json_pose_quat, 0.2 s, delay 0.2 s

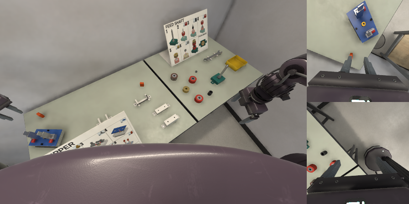R 361 -421 193, 0 0 -100, -100 0 0, 110. L 359 696 171, 0 0 -100, -81 59 0, 36. Base. Camera 121 0 724, 48 -1 -88, -1 -100 0
{"right": {"position": [0.361, -0.421, 0.193], "rotation": [0.001, 0.706, -0.709, -0.001], "gripper": 0.110}, "left": {"position": [0.359, 0.696, 0.171], "rotation": [0.001, 0.452, -0.892, 0.002], "gripper": 0.036}, "base": [0.000, 0.000, 0.000]}

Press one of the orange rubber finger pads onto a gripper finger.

{"right": {"position": [0.361, -0.420, 0.193], "rotation": [0.000, 0.706, -0.709, -0.001]}, "base": [0.067, 0.016, 0.025]}
